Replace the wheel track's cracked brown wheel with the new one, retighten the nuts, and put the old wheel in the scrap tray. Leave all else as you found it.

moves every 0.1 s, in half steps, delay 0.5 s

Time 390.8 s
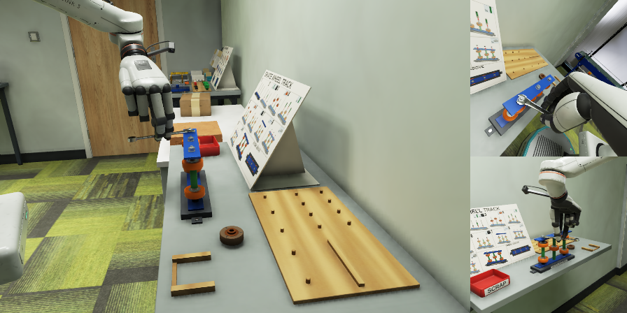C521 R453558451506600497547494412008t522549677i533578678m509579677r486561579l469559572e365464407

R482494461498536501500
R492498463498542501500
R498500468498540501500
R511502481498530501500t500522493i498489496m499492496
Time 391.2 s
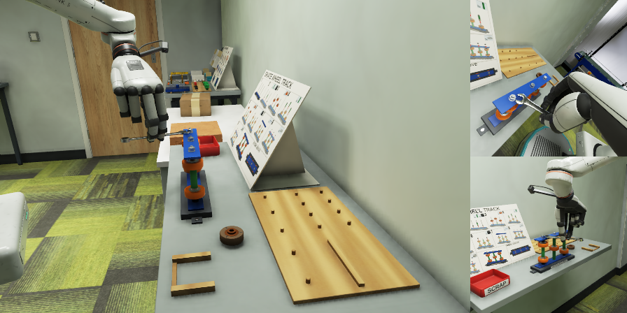C521 R447557446506600497546494411008t524548677i533577677m509577676r486561579l469559572e360463400

R521504494498520501500
R517504499
hold
hold
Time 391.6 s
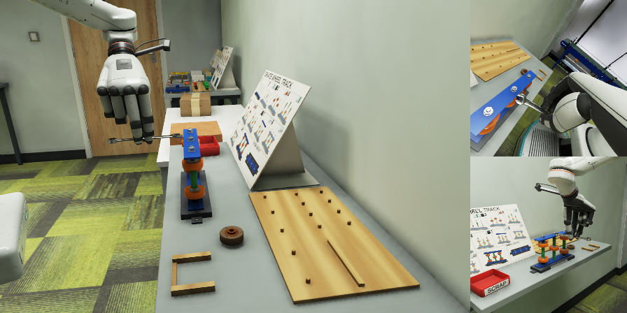C521 R445556439505600496523495403008t523548677i533577677m509577676r486561579l469559572e361463401

hold
hold
R498498504500506497500
R497500510501512494500
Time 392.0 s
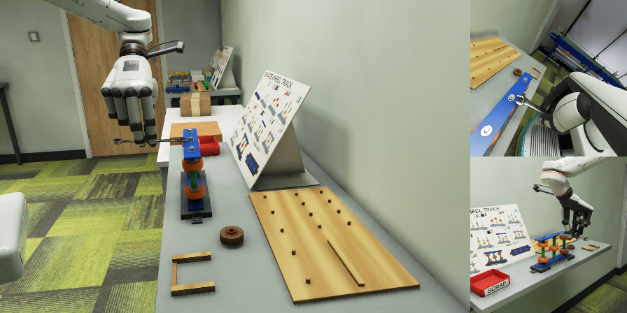C521 R448557437504600495511494401008t523548677i534577677m509578677r486561579l469559572e366464405

R506500511
R516500508t499521493
R522498506500502500500
R519498505
